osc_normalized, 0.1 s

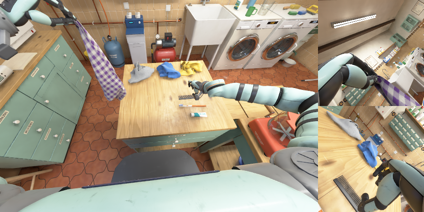R 510 -254 909, 18 6 -98, 96 22 19, 30, tips 13 11 91, 13 69 91, 5 37 62. L 475 201 1300, 54 -54 -64, -46 45 -77, 0, tips 14 -41 102, 16 -48 106, 4 -37 101. Base. Head -6 54. Camera 96 -7 1425, 53 -6 -85, -10 -100 1

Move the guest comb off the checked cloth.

[-0.019, 0.018, 0.068, 0.012, -0.051, 0.074, 0.28, 0.000, 0.000, 0.000, 0.000, 0.000, 0.000, 0.000, 0.000, 0.000, 0.000, 0.000, 0.000, 0.000, 0.000, 0.000, 1.00, 0.000, 0.000, 0.000, 0.000, 0.000, 0.000, 0.000, 0.000, 0.000, 0.000, 0.000, 0.000, 0.000, 0.000]
